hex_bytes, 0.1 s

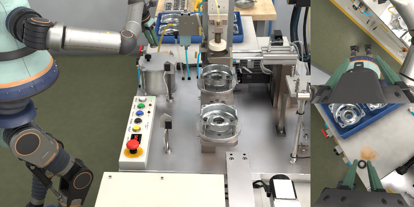R -54 857 1773, 25 93 28, 74 0 -68, 29. L -370 545 1667, 0 100 0, 64 0 -77, 80. Camera 926, -3 55 83, 100 5 0

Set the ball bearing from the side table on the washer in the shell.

7968626FC7E1808852FED800800800800800800000
